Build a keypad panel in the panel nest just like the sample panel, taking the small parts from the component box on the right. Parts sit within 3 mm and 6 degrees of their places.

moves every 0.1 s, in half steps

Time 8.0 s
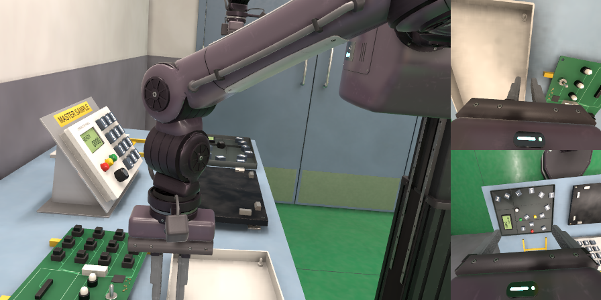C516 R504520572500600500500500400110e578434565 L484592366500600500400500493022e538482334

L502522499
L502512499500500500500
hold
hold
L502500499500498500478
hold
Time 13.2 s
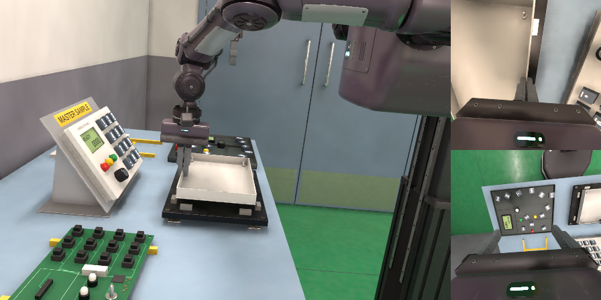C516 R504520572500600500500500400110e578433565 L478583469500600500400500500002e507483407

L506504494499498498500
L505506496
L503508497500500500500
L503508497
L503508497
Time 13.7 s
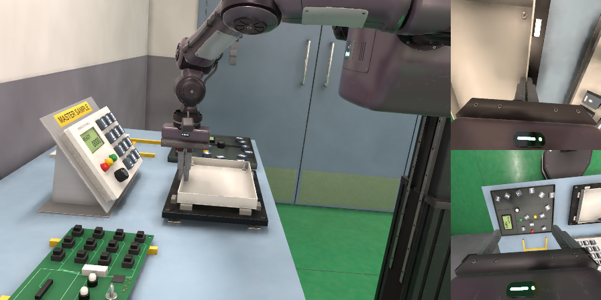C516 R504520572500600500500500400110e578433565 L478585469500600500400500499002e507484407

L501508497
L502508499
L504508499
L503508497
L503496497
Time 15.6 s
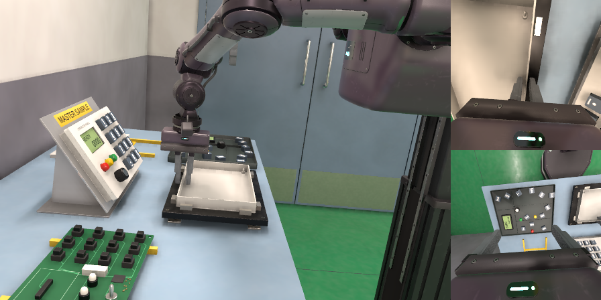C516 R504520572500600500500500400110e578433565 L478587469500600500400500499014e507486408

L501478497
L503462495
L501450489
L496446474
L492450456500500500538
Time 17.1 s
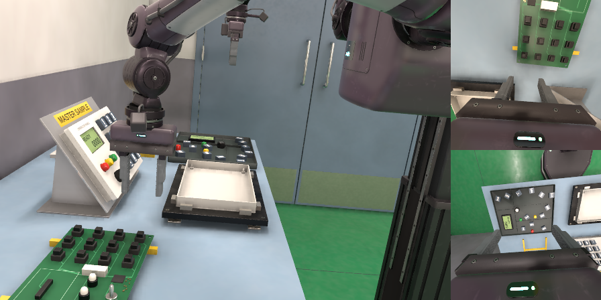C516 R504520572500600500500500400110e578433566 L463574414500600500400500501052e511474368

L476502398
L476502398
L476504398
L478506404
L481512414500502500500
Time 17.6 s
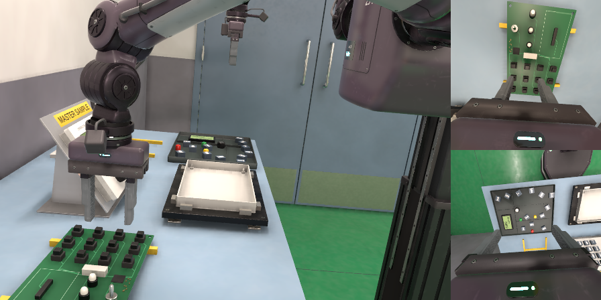C516 R504520572500600500500500400110e578434566 L456576387500600500400500502052e516474358

L484518431
L489522453
L495524472
L500520485
L501512496
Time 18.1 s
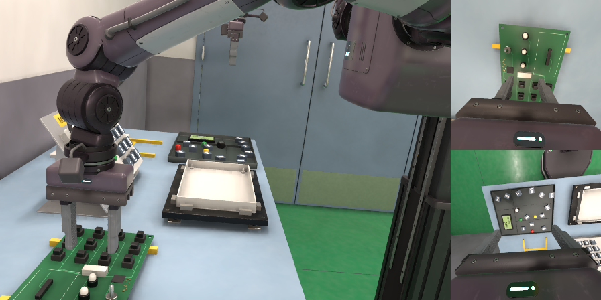C516 R504520572500600500500500400110e578434566 L453582378501600500400501503052e517477356

L502504499
hold
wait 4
L504500501
hold
hold
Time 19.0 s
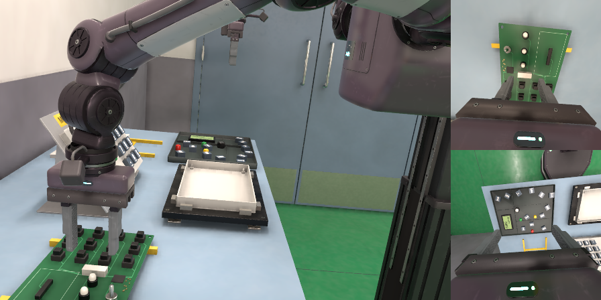C516 R504520572500600500500500400110e578434566 L454582378500600500400500503052e517478357

hold
L506510500501500502500
L509522501
L509532501
L504534501
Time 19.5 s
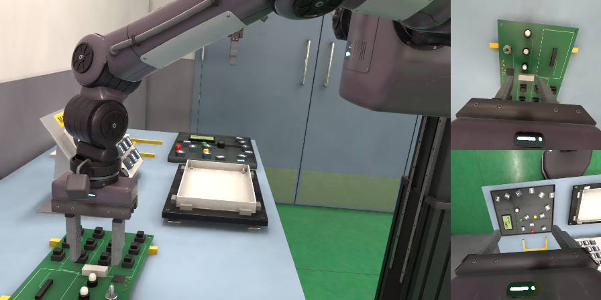C516 R504520572500600500500500400110e578433566 L455588378500600500400500503052e517480356

L502530499
L502524499
hold
L503502497
hold
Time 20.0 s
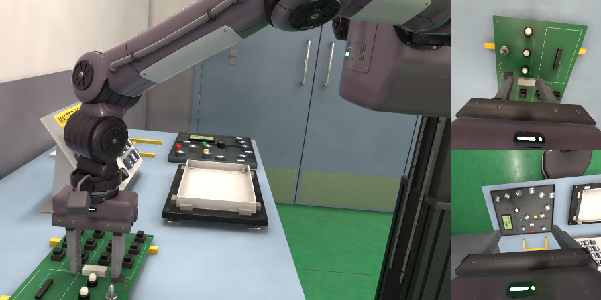C516 R504520572500600500500500400110e578433566 L455592378500600500400500503052e516483357

L502498499500500500460
L502498499500500500460
L502500499500500500460
hold
L502498499500500500460
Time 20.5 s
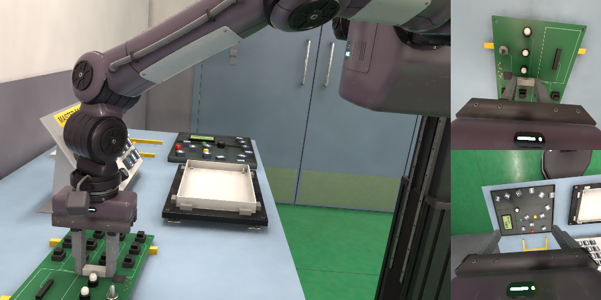C516 R504520572500600500500500400110e578434566 L455592378500600500400500503036e516483358

L504498499500500500464
hold
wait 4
L502490499
L502478499
L502458499
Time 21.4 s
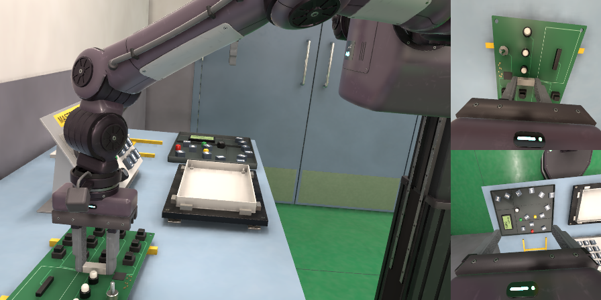C516 R504520572500600500500500400110e578434566 L455590379500600500400500503035e516482357

L506442500
L518436509e512462484
L533440519e515460482
L550454530
L566470542
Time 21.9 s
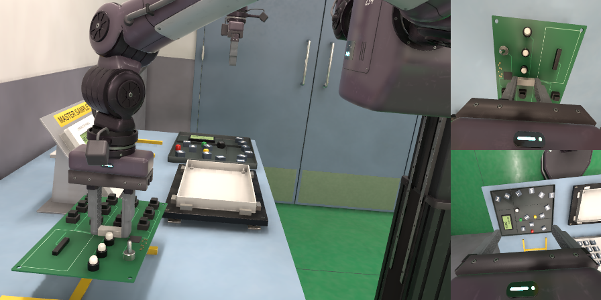C516 R504520572500600500500500400110e578434566 L461576383500600500400500503035e521473351

L574484554
L578494561
L571496570500498500500
L561496579
L549498589
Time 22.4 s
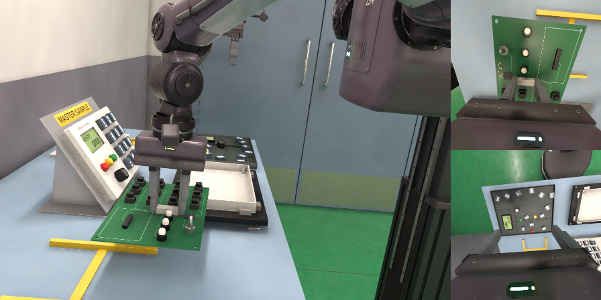C516 R504520572500600500500500400110e578434566 L480573401499600500400499501035e523472349

L541498594502500499500
L535498598
L536498600e461502563
L535496598e463500568
L534496598500498500500
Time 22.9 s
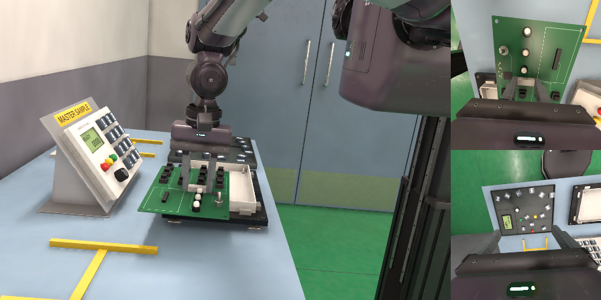C516 R504520572500600500500500400110e578433566 L490573428500600500400500501035e513473365

L534498598
L534496598
L535496596
L534500592503500501500
L530506581
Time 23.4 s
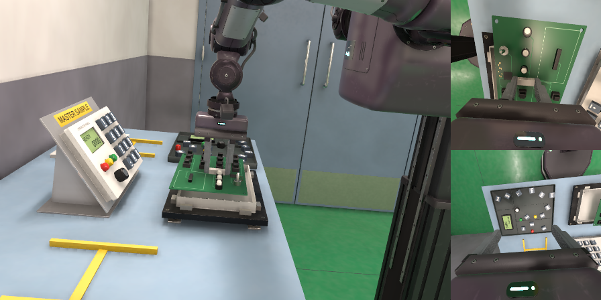C516 R504520573500600500500500400110e578433565 L499573455500600500400500500035e506476387

L525514565
L516518545
L510520524
L505518509
L503512501
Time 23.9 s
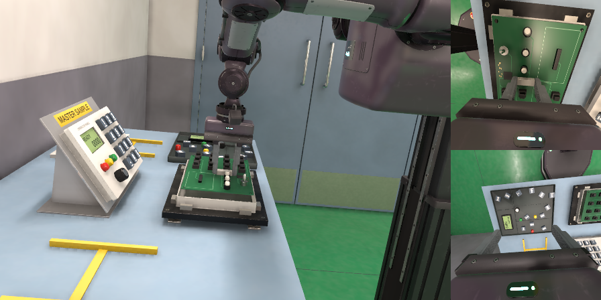C516 R504520572500600500500500400110e578433565 L503579466499600500400499500035e506480398

hold
hold
hold
L501500497500498500500
L501502497
L502504499
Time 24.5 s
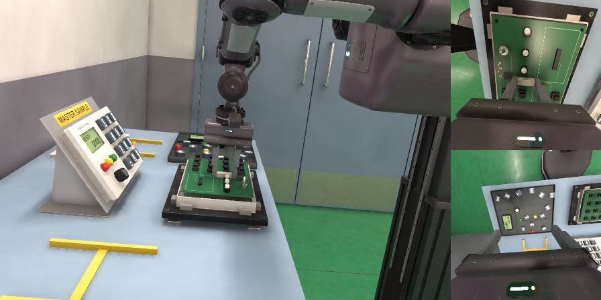C516 R504520572500600500500500400110e578433565 L503580466500600500400500499035e506481398

L502506499
L501508497
L501508497500500500500
L502508499
L502508499
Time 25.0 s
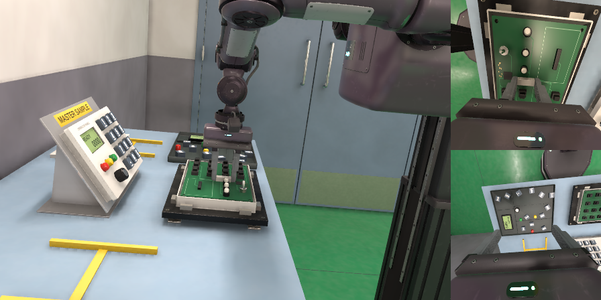C516 R504520572500600500500500400110e578433565 L503583466500600500400500499035e506483399

L501508497
L503508497
L504508499
L502508499
L501508497
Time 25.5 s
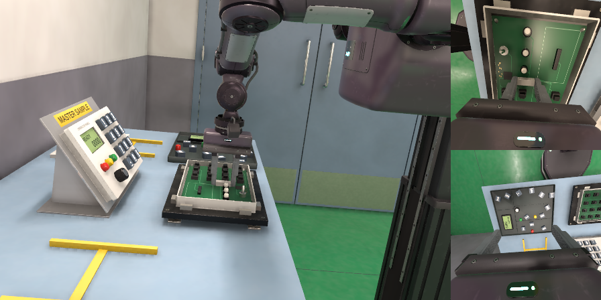C516 R504520572500600500500500400110e578433565 L503586466500600500400500499035e506484400

L501508497
L501498497
hold
hold
hold
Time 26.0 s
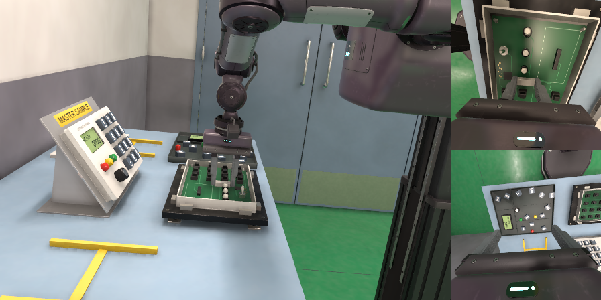C516 R504520572500600500500500400110e578433565 L502586466500600500400500499035e506484400

hold
hold
L504498499500500500511
hold
hold
hold
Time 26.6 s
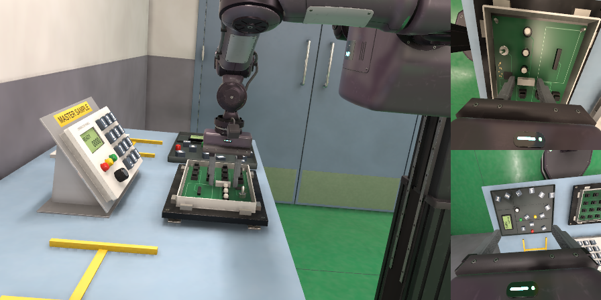C516 R504520572500600500500500400110e578433565 L503586466500600500400500499046e506484400

hold
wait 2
L501492497
L501484497
L501470497
L503456497
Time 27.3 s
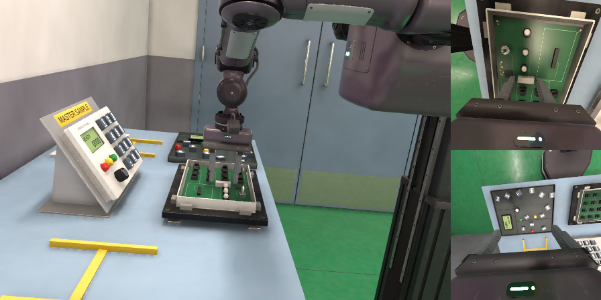C516 R504520572500600500500500400110e578433565 L503582466500600500400500499046e506482399

L502442493e501450497
L500438487500498500500e503440491
L499444469
L498456448499496498500
L491470425499494498500
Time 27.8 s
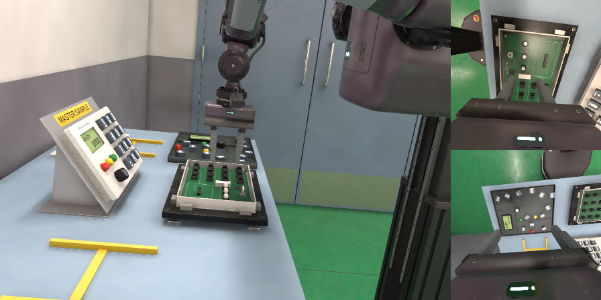C516 R504520573500600500500500400110e578433565 L502568460500600500400500498046e507471391

L490484409500494500500
L488490397500494500500
L489494392500492500500
L490494390500492500500
L489494392500494500500
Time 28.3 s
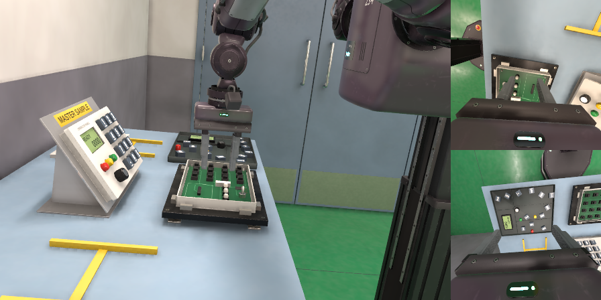C516 R504520572500600500500500400110e578433565 L498565433500600500400500491046e513468365

L489496392500494500500e547492418
L488496390500492500500e553492422
L489494392500492500500
L489494392498492501500
L488494390498492501500
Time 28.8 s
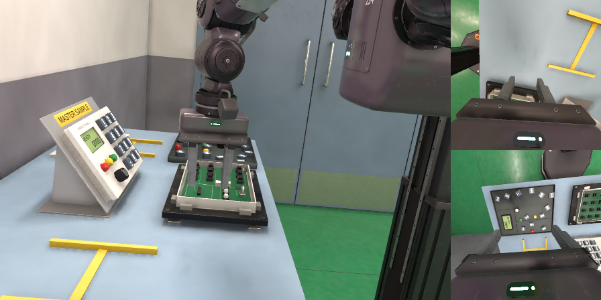C516 R504520572500600500500500400110e578433566 L494564403500600501401500484046e529467343

L486494391500492500500
L488494390499494498500
L488494390497494499500
L489494392498492501500e549504470
L490496396500492500500e545502475
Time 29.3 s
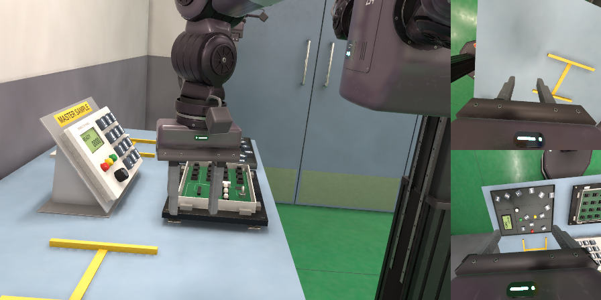C516 R504520572500600500500500400110e578433566 L490562373500600500403500477046e545470330

L490494411500494500500
L492496429498494501500
L495496451
L497498472
L500498487
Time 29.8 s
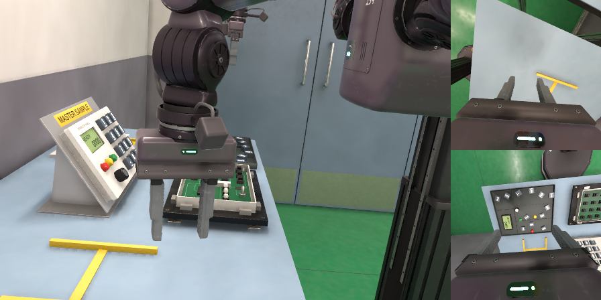C516 R504520572500600500500500400110e578433566 L488561356500600500404500473046e552471327

hold
L502498499
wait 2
R503498501
R504500505499498503500
R506500511499496503500
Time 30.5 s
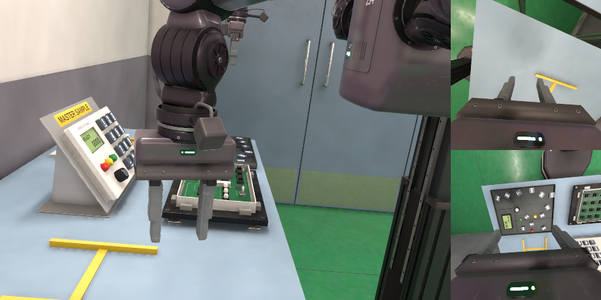C516 R504520573499600499501499400110e578434566 L487562356500600500404500473046e552471327

R506502519497492503500
R508502525497490505500e508514512
R507504529495488506500e512520517
R510508532496486508500e514522517
R512512536496482508500e516526518
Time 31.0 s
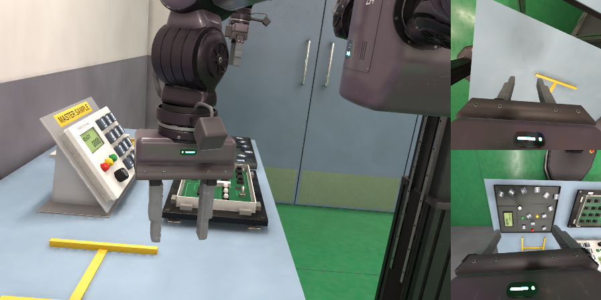C516 R506521581494600495513496401110e582438569 L487561356500600500404500473046e552471327

R512516538494480508500e516530518
R515522541495476510500e517534520
R517526541495474510500e517538522
R517532539495470510500e516542522
R515540535495468512500e514548523
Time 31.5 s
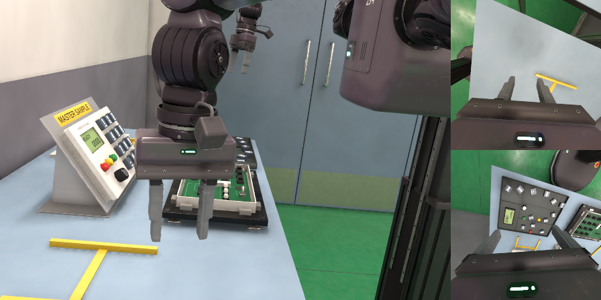C516 R509529592487598487538493408110e588447574 L488561356500600500404500473046e552471327

R514546531497464511500e511550522
R513552527497460511500e505554522
R511558522497456511500e500558521
R507562515498454513500e495558518
R502566508500450513500e488556516
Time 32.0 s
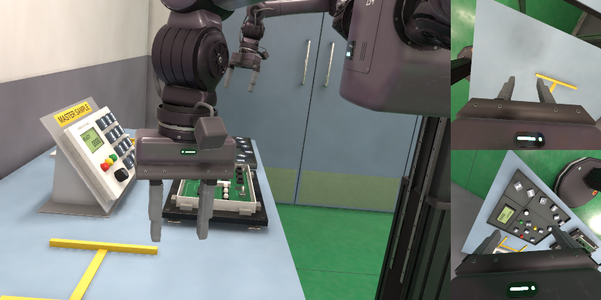C516 R511545598483596478572497431110e590462580 L488561356500600500404500473046e552471327

R499566503502446514500e486560515
R494566495502444514500e481556512
R491566490502442514500e470556510
R488562487504438513500e464548507
R480556483507436515500e457542503
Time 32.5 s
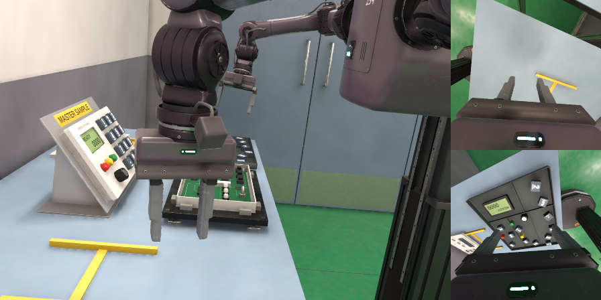C516 R508563597485594471598510480110e583477583 L488561356500600500404500473046e552471327

R480554483508436512500e454538502
R474544485509434514500
R472538486511434513500
R469528489512434513500e452526494
R470520493512434511500e449512491
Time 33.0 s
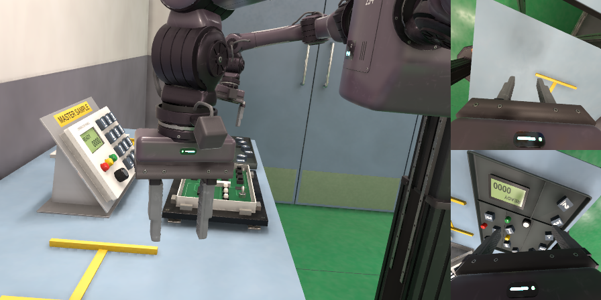C516 R500575593492596472588520542110e571485583 L487561356500600500404500473046e552471327

R468512498514436510500e448498489
R468504504516436510500e450496487
R469498508516440510500e453496490
R472494511515444508500e457494489
R471486515514448506500e454488487
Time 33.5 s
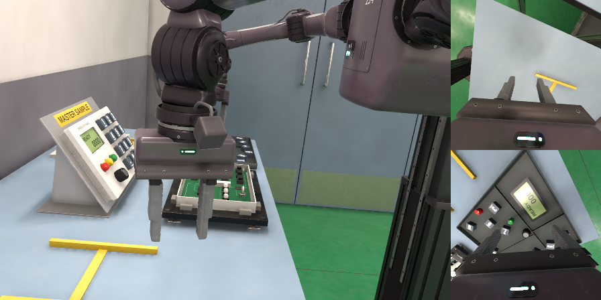C516 R491575596498598483549516586110e559484580 L487561356500600500404500473046e552471327

R474482517514452504500
R474478517514456504500
R478478517513460502500
R482476516513466502500e474484490
R484478516513472500500e473482488
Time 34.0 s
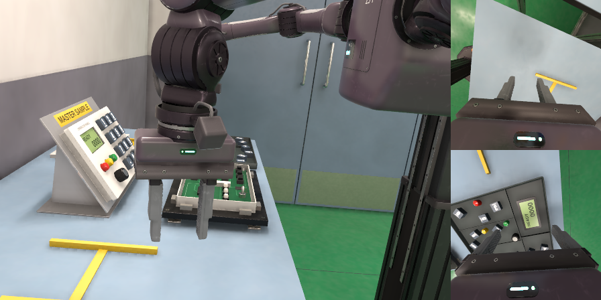C516 R484570601500600495513505599110e551481577 L487561356500600500404500473046e552471327

R486480515509476501500e476486491
R491482511506482500500e480492490
R496486508506488500500e487492492
R497490503504492501500
hold
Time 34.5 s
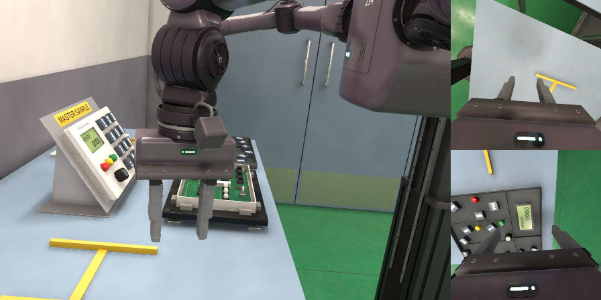C516 R482566604500600500499500600110e548478576 L487561356500600500404500473046e552472327

hold
hold
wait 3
R505496496
hold
hold
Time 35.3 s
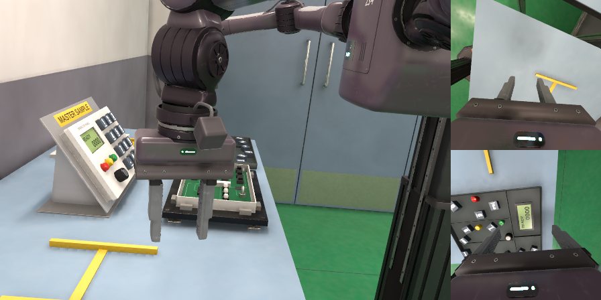C516 R482566603500600500500500600110e548478576 L487561356500600500404500473046e552471327

hold
R502508499500500500462
R504522499
R504540499
R501556497
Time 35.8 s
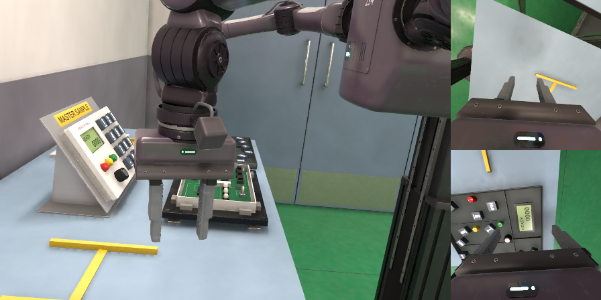C516 R482572603500600500500500600106e547480575 L487561356500600500404500473046e552471327

R502564499
R502562499
R502546499
R504526499
R503510497
